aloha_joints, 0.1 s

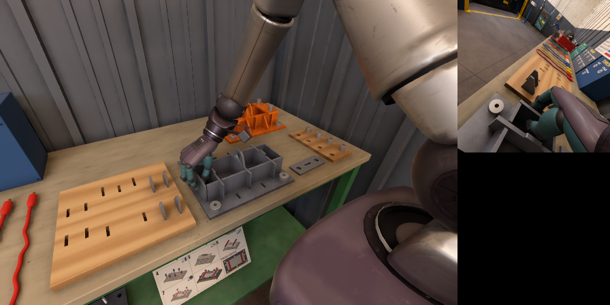R joints 3 52 4 99 -127 -47 44, 487 124 27, -1 4 -100, -5 100 4, 6, tips 15 35 125, 24 56 126, 6 55 125, -10 42 56, -22 41 51. Torso joints 769. Base. Camera 60 273 434, 71 -42 -56, -50 -87 1
[0.049, 0.901, 0.070, 1.722, -2.208, -0.823, 0.762, 0.06, 0.015, 0.035, 0.125, 0.024, 0.056, 0.126, 0.006, 0.055, 0.125, -0.010, 0.042, 0.056, -0.022, 0.041, 0.051, 0.769, 0.000, 0.000, 0.000]

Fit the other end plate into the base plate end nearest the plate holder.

[0.043, 0.858, 0.060, 1.734, -2.219, -0.848, 0.788, 0.19, 0.015, 0.030, 0.125, 0.024, 0.063, 0.126, 0.006, 0.063, 0.125, -0.010, 0.040, 0.059, -0.021, 0.039, 0.054, 0.769, 0.000, 0.000, 0.000]
